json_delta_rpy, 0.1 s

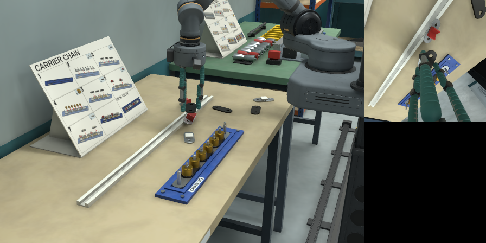R 469 164 945, 2 0 -100, -16 -99 0, 49. Base. Camera -81 1454 1471, 37 -84 -39, -91 -41 0

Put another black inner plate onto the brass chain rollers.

{"arm": {"position": {"x": -20.3, "y": 13.2, "z": 1.0}, "rotation": {"roll": 0.1, "pitch": 0.1, "yaw": -3.4}, "grip": 0.31}}
